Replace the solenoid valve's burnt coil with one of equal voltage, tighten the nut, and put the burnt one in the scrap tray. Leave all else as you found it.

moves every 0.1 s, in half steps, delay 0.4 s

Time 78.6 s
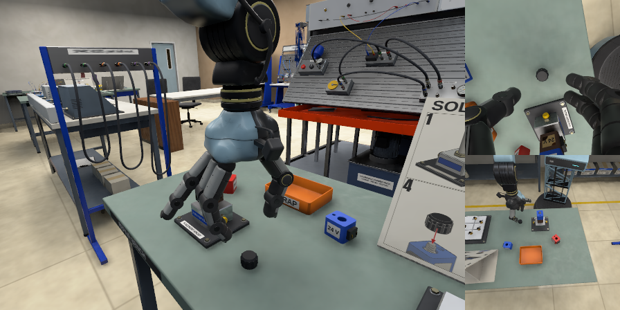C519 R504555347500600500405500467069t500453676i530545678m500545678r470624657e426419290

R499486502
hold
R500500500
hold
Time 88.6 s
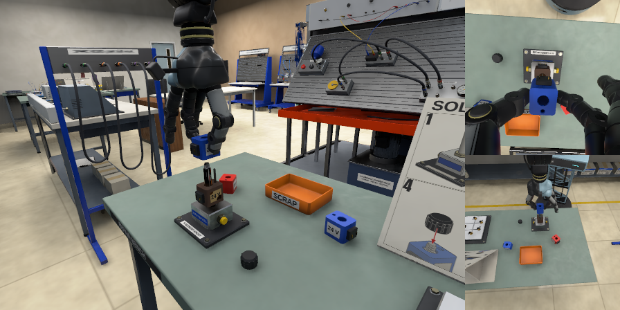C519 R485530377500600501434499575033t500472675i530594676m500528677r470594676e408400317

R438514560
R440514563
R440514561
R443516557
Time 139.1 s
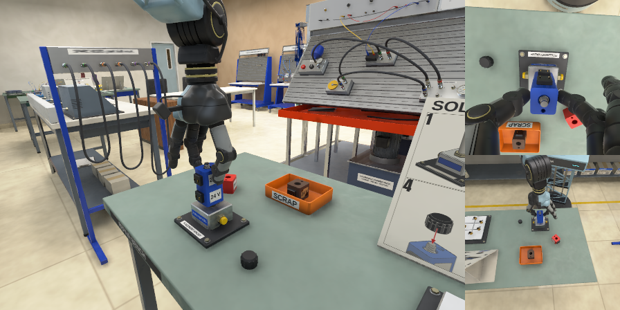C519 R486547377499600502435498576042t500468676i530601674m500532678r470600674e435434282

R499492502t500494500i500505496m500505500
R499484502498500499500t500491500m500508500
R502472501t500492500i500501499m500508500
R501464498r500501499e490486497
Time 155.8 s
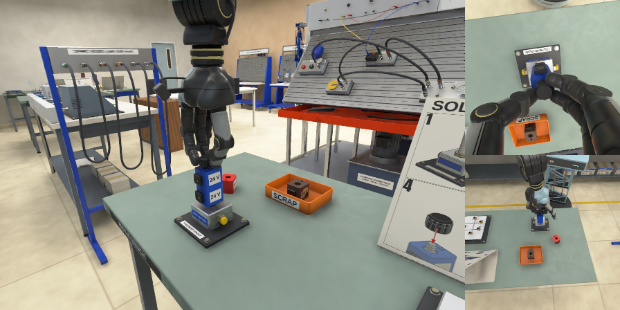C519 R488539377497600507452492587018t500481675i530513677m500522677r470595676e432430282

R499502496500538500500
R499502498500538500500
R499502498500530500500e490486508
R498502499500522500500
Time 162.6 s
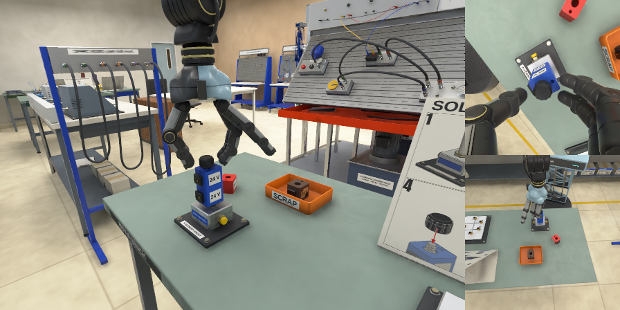C519 R486539375501600500597499524049t500463675i530535678m500535677r470625657e416406308

R502502509500408500500
R502502507500408500500e528538466
R502502509500408500500
R500500506500408500500
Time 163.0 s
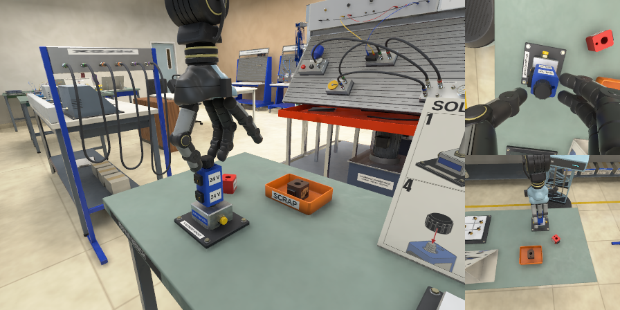C519 R487539376501600501561499579049t500463675i530535678m500535677r470625657e421413299

R497500510500408500500e526540472
R496500507500410500500e527542470
R497500505500410500500e524542471
R497500505500408500500
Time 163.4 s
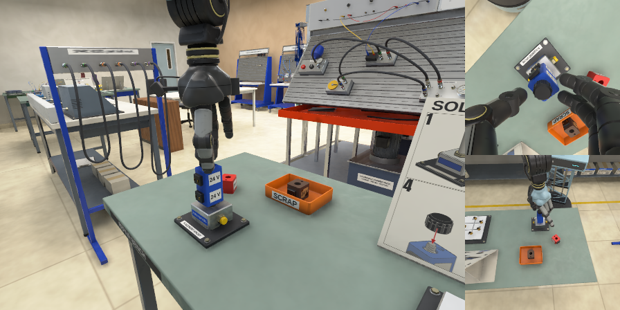C519 R487539377500600501497499600049t500463675i530535678m500535677r470625657e427420292

R495502505500408500500
R495500503500408500500e521540477
R493500504500408500500
R491500502500408500500e519542476
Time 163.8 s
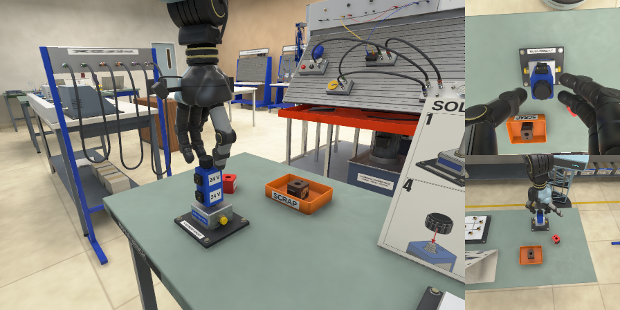C519 R487539378500600501436499576049t500463675i530535678m500535677r470625657e432428286

R490502499498410499500e516540477
R492500498498410499500e516540479
R494500500500412500500e514538479
R494500498500426500500
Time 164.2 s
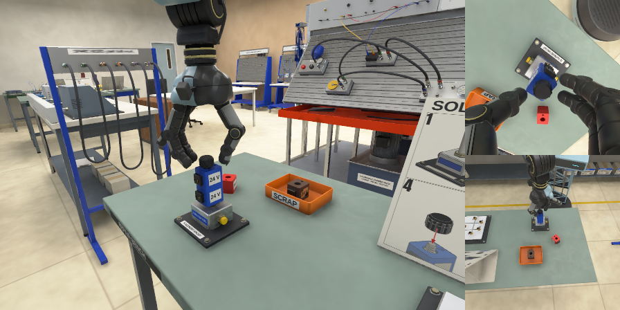C519 R486539379499600501402499519049t500463675i530535678m500535677r470625657e436436280

R497500497500446500500t500501500i500499500
R498500499500472500500t500504500i500496500m500496500
R500500500
Rt500504500i500496500
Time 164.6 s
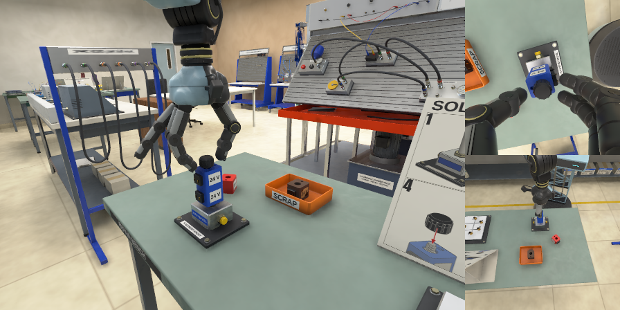C519 R485539379499600500407499462049t500463675i530535678m500535677r470625657e439445276

Rt500504500i500496500m500496500
Rt500504501i500496501m500496501
Rt500504501i500496501
Rt500504500i500495500m500496500
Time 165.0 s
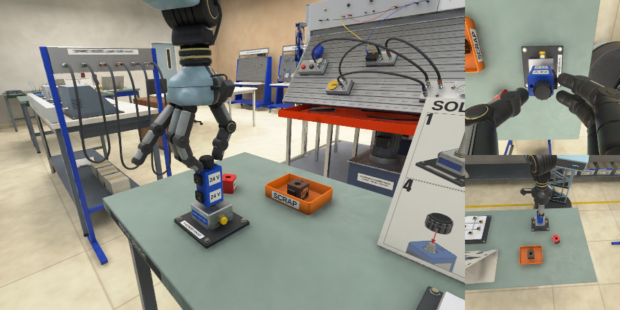C519 R484539379499600500420499440042t500466675i530531678m500532677r470625657e440447274

Rt500505500i500494500m500495500
Rt500506500i500494500m500495500
Ri500494500m500495500
Rt500505500i500494500m500495500
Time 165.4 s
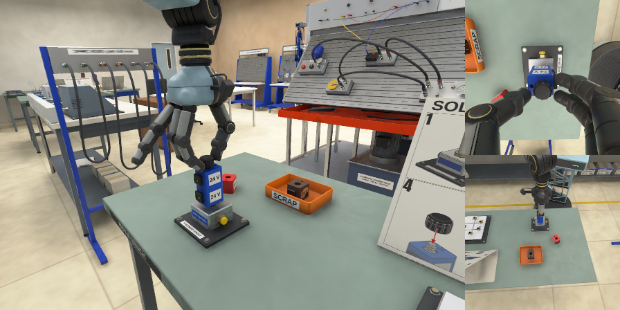C519 R484539379499600500420499440035t500470676i530527679m500528678r470625657e440447274

Rt500500499i500494500m500495500
Ri500494500m500500499
Ri500494500
Ri500494500
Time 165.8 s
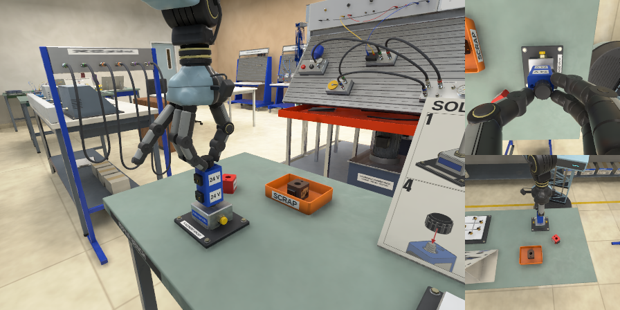C519 R484539379499600500420499440025t500475676i530521678m500523678r470625657e440447274

Ri500497499
Rt500510497i500492496m500492498r500497503
Rt500521492i500485492m500484495r500493506
Rt500528488i500479490m500478492r500493506
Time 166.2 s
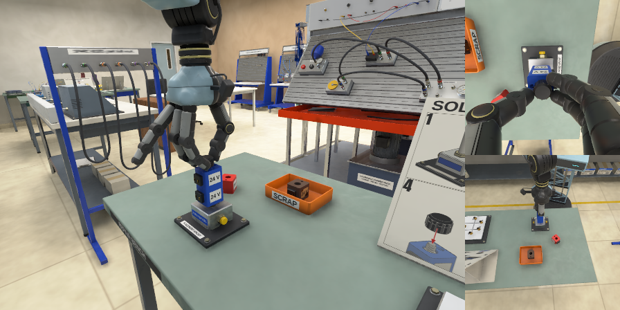C519 R484539379499600500420499440025t500474676i530514679m500523678r470625657e440447274

Rt500521491i500484493m500483494r500492506
Rt500520492r500492506
Ri500486494r500492506
Rr500492505
Rr500492505
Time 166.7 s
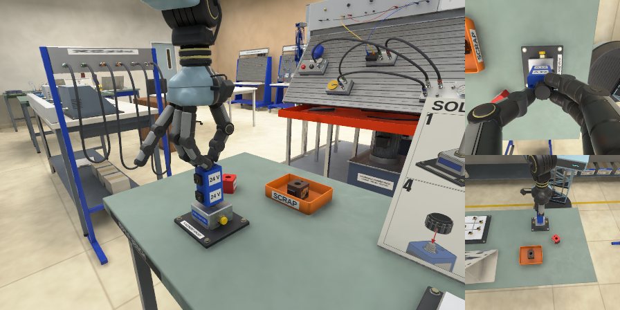C519 R484539379499600500420499440020t500477675i530511677m500521677r470619662e440447274

Rr500492505
Rr500492505
R498498499r500492504
hold
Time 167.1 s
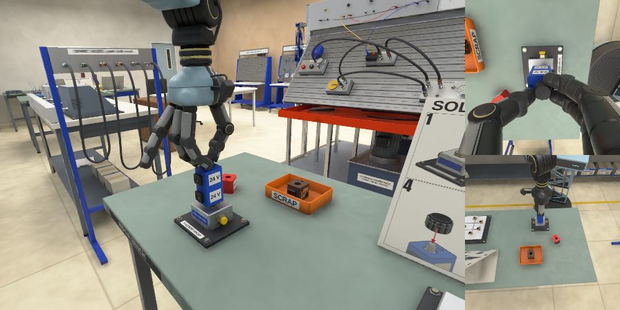C519 R484539379499600500420499440020t500478675i530510677m500521677r470610668e440447274

Rt500521491i500485493m500482493
Rt500524489i500483492m500479492r500496501
Rt500527487i500481491m500477491r500497501
Rt500529486i500480490m500476490
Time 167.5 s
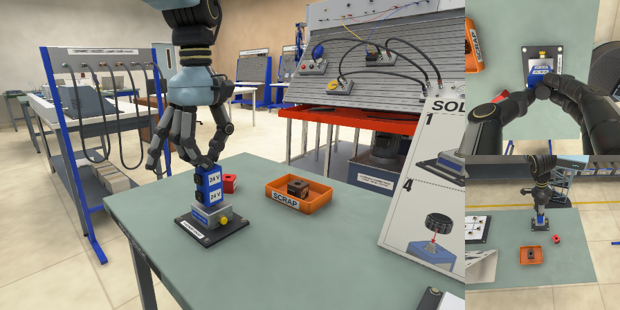C519 R484539379499600500420499440020t500478675i530510677m500521677r470602673e440447274

R500496500500508500500
R500498500500522500500e499494504
R502498501500542500500
R504496501500560500500t500526488i500484492m500478491
R504498501500572500500t500528486i500482491m500476490e489470518
R504498499500576500500
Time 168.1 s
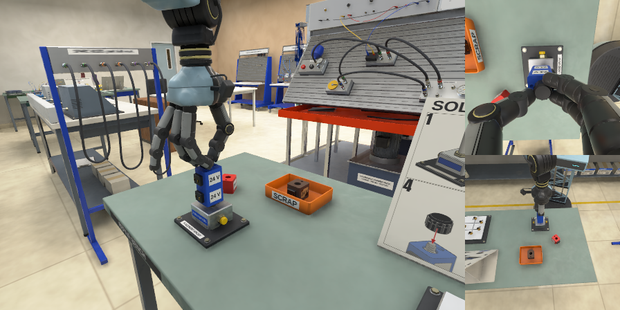C519 R484539379499600500419499442019t500478675i530508677m500520677r470595676e440447274

R504498499500576500500i500483492e487470517
R504498499498574499500
R505498497500574500500e487468519
R505498497500576500500
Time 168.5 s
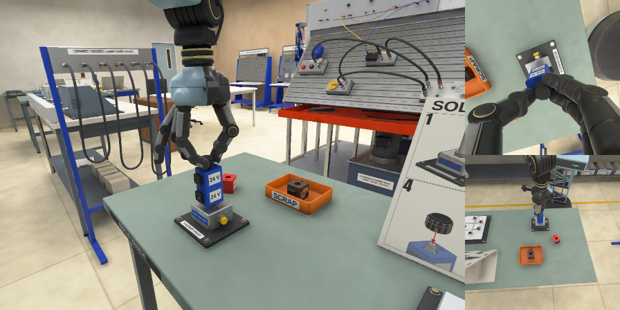C519 R485539379499600500403499478019t500478675i530508676m500520677r470595676e438442277

R505498495500576500500e485468517
R503498497498574499500
R503498497498574499500e484468521
R503498497500574500500
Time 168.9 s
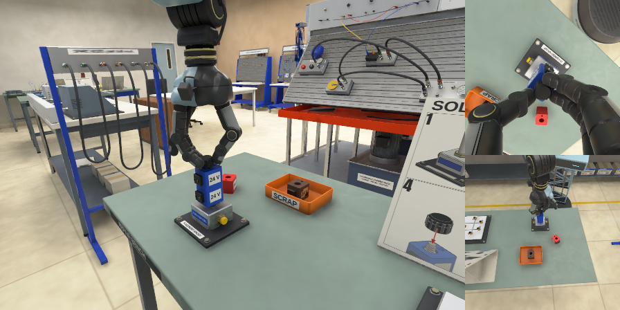C519 R486539379499600500405499531019t500478674i530508677m500521677r470595676e436436281

R501498496500574500500
R502498494500574500500e479468523
R502498494500574500500m500475489
R502498494500574500500e481470524
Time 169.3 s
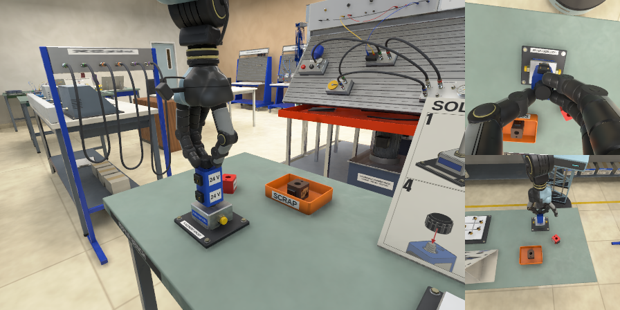C519 R487539378499600501436499577019t500478674i530508677m500521677r470595676e433429285

R499498496498574499500
R499496496498574499500e481470526
R499496496500574500500
R497496495500574500500
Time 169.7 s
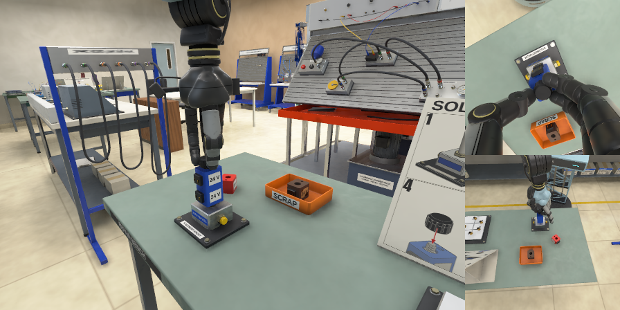C519 R487539377500600501485499599019t500478674i530508677m500521677r470595676e429423290

R497498497500574500500e478472529
R497498497498574499500
R495498497500574500500e480476528
R495498497500574500500
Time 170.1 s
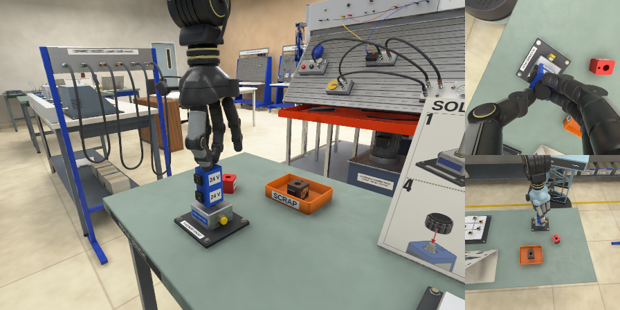C519 R487539376500600501538499592019t500478674i530508677m500521677r470595676e425417295

R495498497500574500500i500484493m500474489
R494498498498574499500e480480530
R495498497500574500500
R494498498500574500500
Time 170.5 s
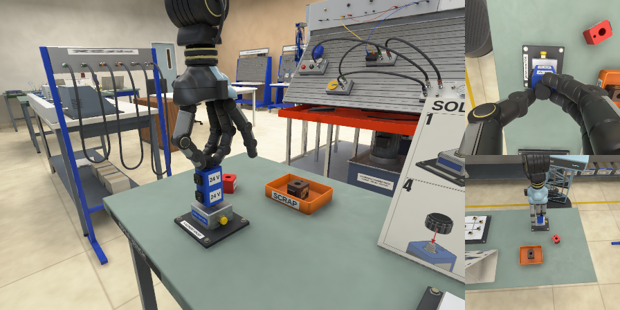C519 R486540375501600500576499564019t500478674i530508677m500521677r470595676e420411301

R494498498500576500500
R496498501500576500500
R496498501500574500500e487486527
R496498501499574502500
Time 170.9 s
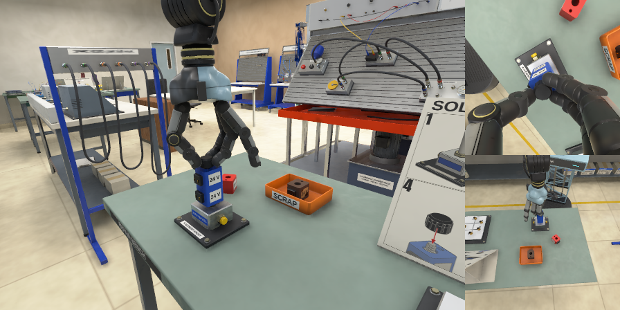C519 R485540375501600500600499509019t500478674i530508677m500521677r470595676e416406307

R496498501500574500500
R495498503500574500500
R497498503500574500500
R497498503499574502500e489494526
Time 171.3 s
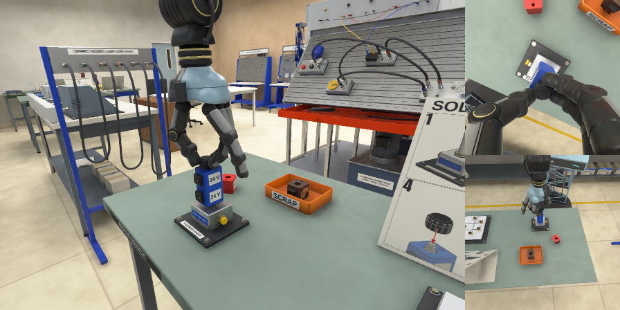C519 R484540375501600500592499461019t500478674i530508677m500521677r470595676e412403315

R497498503500574500500
R499498504500574500500
R499498504500574500500
R499498504500574500500e491496525
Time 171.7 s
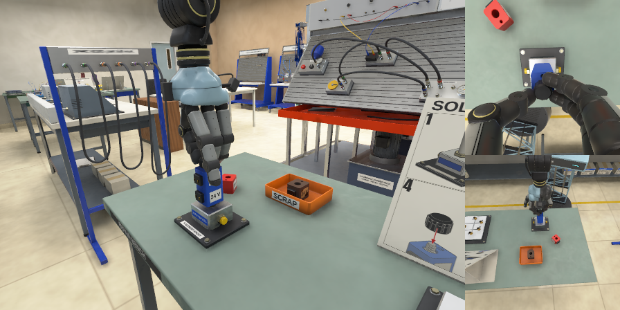C519 R483540376501600500559499419019t500478674i530508677m500521677r470595676e409400321

R499498504500574500500
R501498504500574500500
R500498506500574500500
R501498504500574500500
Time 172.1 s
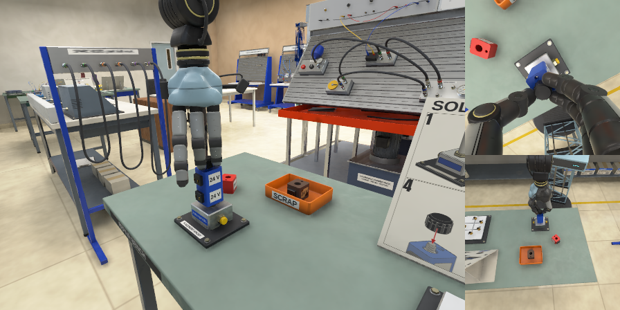C519 R483540377500600499502499400019t500478674i530508677m500521677r470595676e406399328

R501498502500566500500
R501498502500552500500t500528487i500485493m500473488
R500498500500532500500e489498524
R498498499500514500500
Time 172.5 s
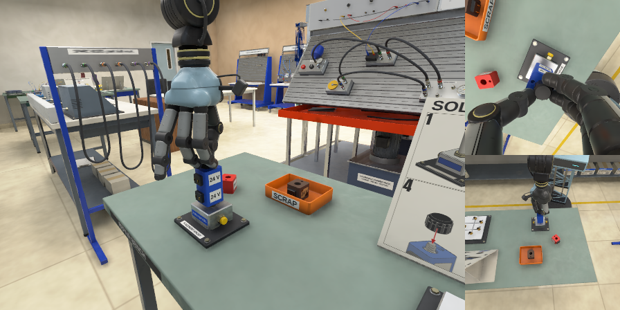C519 R484540378500600499450499414019t500478674i530508677m500521677r470595676e404398333

hold
hold
Rt500522490i500489495m500480491
Rt500508498i500496499m500493498
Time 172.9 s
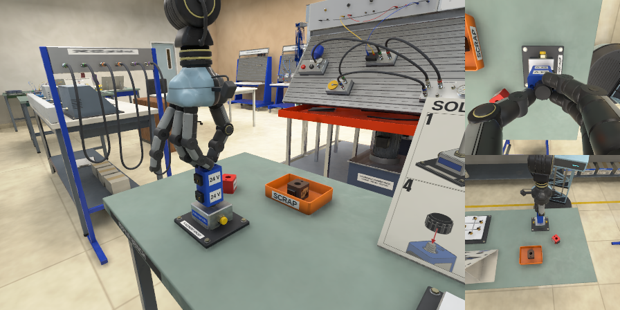C519 R484540379499600500421499439019t500478675i530508677m500520677r470595676e403398339

Rt500499500i500501500m500500501
Rm500501500
Rt500500499
Rt500500499i500501499m500501499
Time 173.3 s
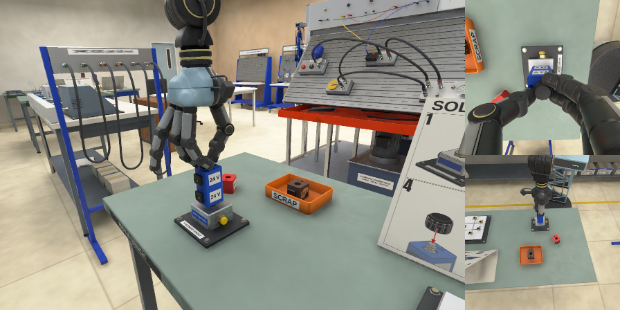C519 R484540379499600500420499441019t500478675i530508677m500520677r470595676e402398340

Rt500499500i500503500m500503500
Rt500494500i500510500m500507500r500510495
Rt500488500i500520500m500511500r500517491
Rt500485500i500529500m500512501r500517491
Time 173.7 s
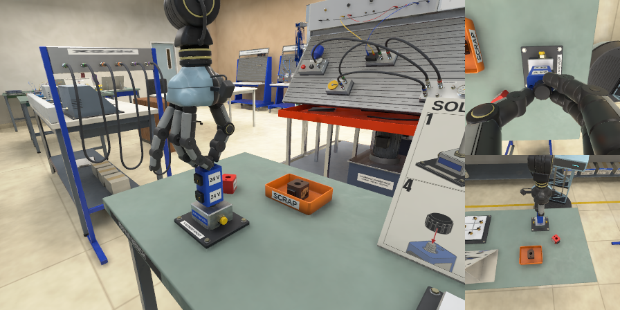C519 R484539379499600500420499441024t500475675i530509677m500522677r470595676e402398340

Rt500491501i500520501r500516489
Rt500497501i500508501m500503501r500514490
R501500498500496500500r500511491
R499498498500480500500t500502500i500498500m500499500r500507494e494498507
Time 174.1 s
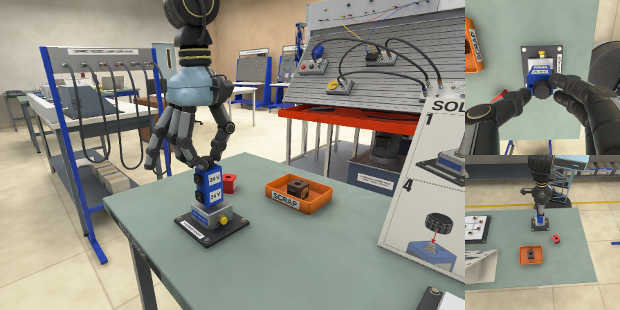C519 R484539379499600500420499440039t500468675i530522677m500530677r470606670e402398340

R497498497500460500500
R495498497500436500500r500505496
R495500495500416500500r500505496
R498500491500408500500
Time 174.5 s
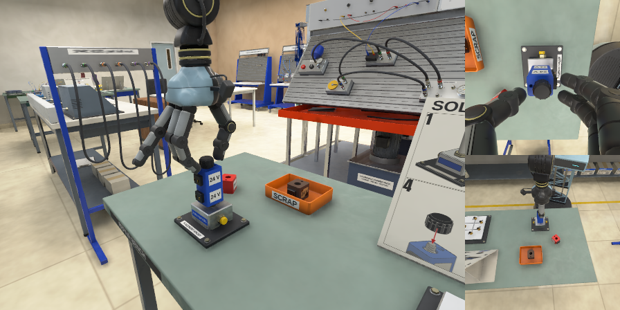C519 R484539379499600500421499438050t500462676i530536678m500535678r470623659e402398340

R498500493500408500500
R498500493500408500500
R500500494500406500500
R502500494500406500500e517506461
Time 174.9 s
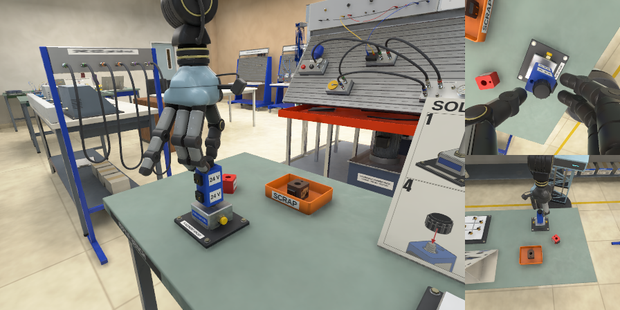C519 R483539378500600499461499408049t500463676i530535678m500535678r470623658e402398337

R504500493500408500500
R506500491502406501500
R506500493501404502500
R507500496499404502500
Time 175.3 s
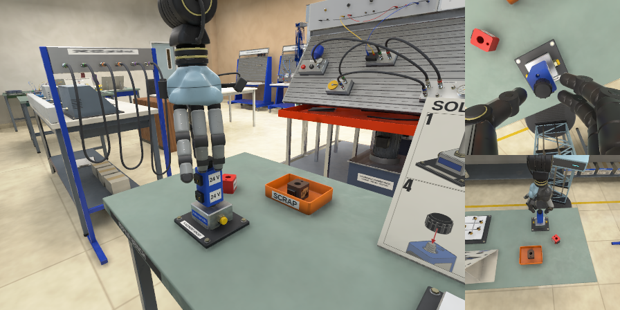C519 R483539377500600499520499402049t500463676i530535678m500535678r470625657e404398331

R507500496500404500500e521514460
R507500498500402500500
R507500496500402500500
R508500502500404500500e523520459
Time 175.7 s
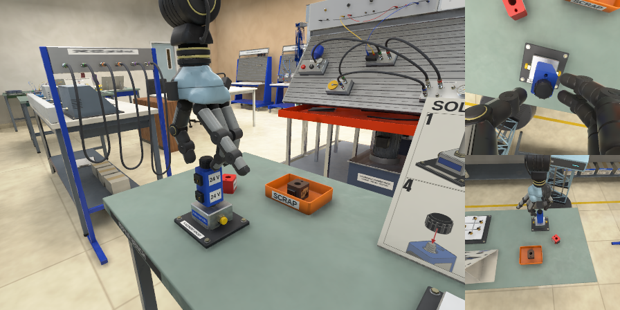C519 R484539375500600499583500445049t500463676i530535678m500535678r470625657e408400323

R507500504500404500500
R508502502500404500500
R509500504502402501500
R504500507500402500500e530530458
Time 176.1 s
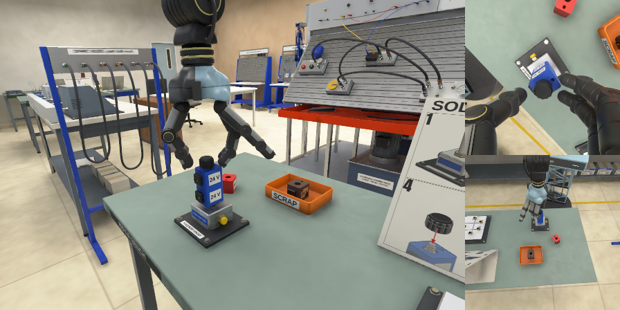C519 R485539375501600500599499513049t500463676i530535678m500535678r470625657e412403315

R504500507500402500500
R504500507500404500500
R502500509500404500500
R500500508500404500500e528536464
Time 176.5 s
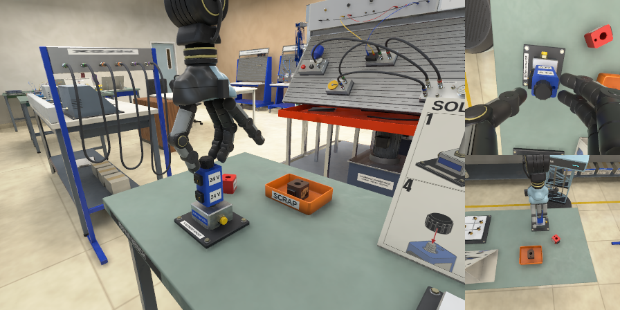C519 R487539376501600501566499575049t500463676i530535678m500535678r470625657e417407307

R499500510500402500500e529538462
R498500506500402500500e526538464
R496500507500402500500
R496500507500404500500
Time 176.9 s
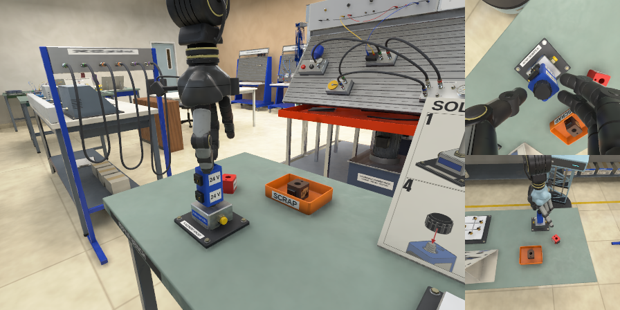C519 R487539377501600501501499600049t500463676i530535678m500535678r470625657e423414299

R494500507500404500500e525540469
R493500504500404500500e523542467
R493500502500406500500
R491500502500408500500e520540472
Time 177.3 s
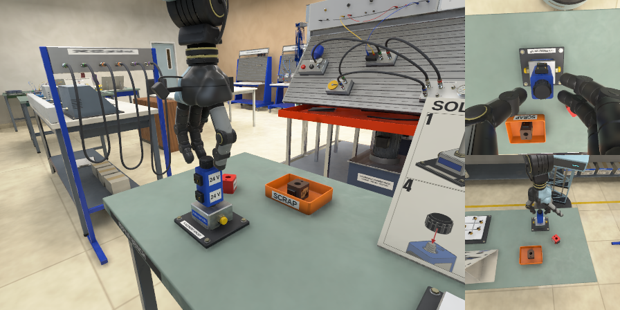C519 R487539378500600501434499575049t500463676i530535678m500535678r470625657e428422291

R490500499500408500500e520542470
R490502497500406500500e518542472
R492500498500406500500e517540474
R492500498500414500500e520548472
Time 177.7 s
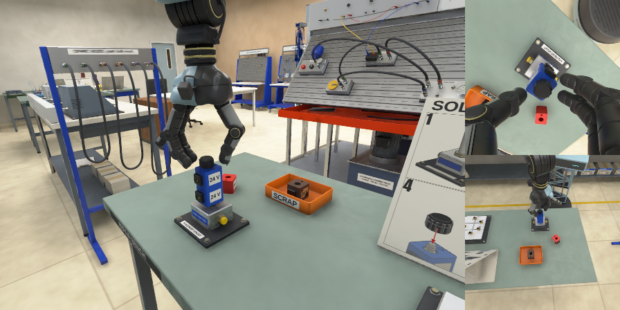C519 R486539379499600501401499516049t500463676i530535678m500535678r470625657e433430285

R495500497500432500500e519548474
R497502497500454500500t500503500i500498500m500497500
R498500499500478500500t500505500i500495500m500494500
Rt500505500
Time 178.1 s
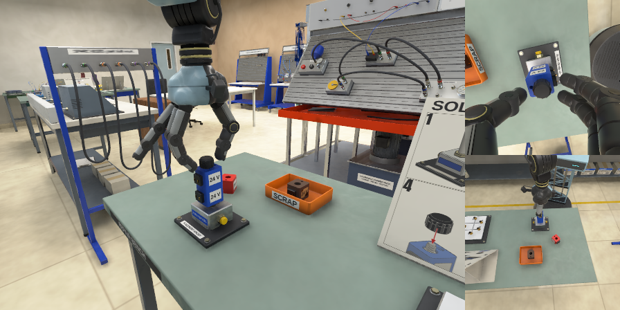C519 R484539379499600500414499450049t500463676i530535678m500535678r470625657e436438278

Rt500505500i500496500m500494500
Rt500505500i500496500m500494500
Rt500505500i500496500m500494500
Rt500505500i500496500m500494500
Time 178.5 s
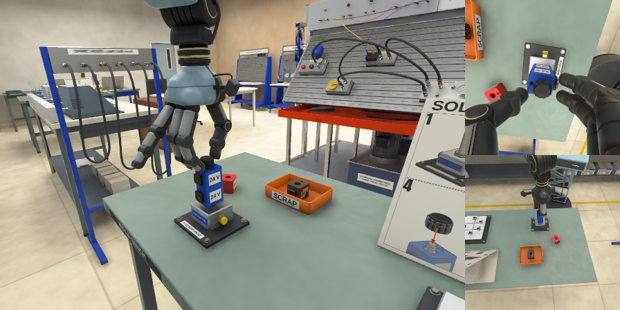C519 R484539379499600500432499427043t500466676i530532678m500531678r470625657e439445274

Rt500505500i500496500m500494500
Rt500505500i500496500m500494500
Rt500505500i500496500m500494500
Rt500502500i500496500m500499499
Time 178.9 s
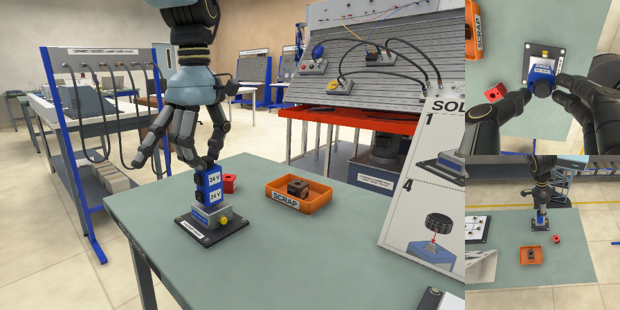C519 R484539379499600500431499427030t500471676i530528678m500525678r470625657e439445275

Rt500499500i500496500m500500499
Ri500496500
Ri500496501
Ri500496501
